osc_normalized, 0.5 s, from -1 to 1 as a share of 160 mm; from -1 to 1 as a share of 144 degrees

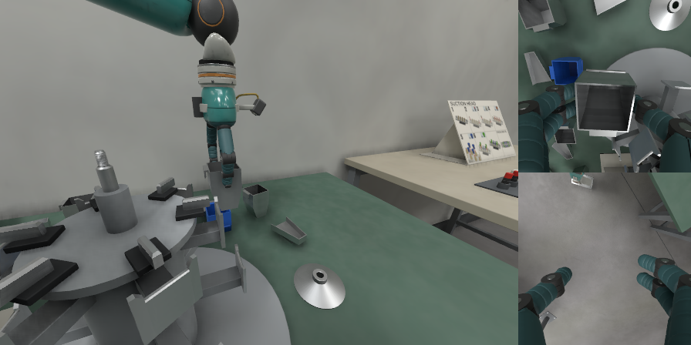R 298 -409 388, -1 0 -100, 97 26 -1, 76, tips 0 -47 145, 12 46 147, -12 46 146. L 440 271 196, 1 2 -100, -64 -77 -2, 50, tips 0 34 145, 12 -34 146, -12 -34 146. Base. Head 30 21. Camera 188 47 322, 81 47 -36, 50 -87 0

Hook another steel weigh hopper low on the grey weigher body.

[0.000, 0.000, 0.000, 0.000, 0.000, 0.000, -0.21, 0.000, 0.000, 0.000, 0.000, 0.000, 0.000, 0.000, 0.000, 0.000, -0.127, -0.612, -0.072, 0.001, -0.001, -0.006, 0.43, 0.000, 0.000, 0.000, 0.000, 0.000, 0.000, 0.000, 0.000, 0.000, 0.000, 0.000, 0.000, 0.000, 0.000]
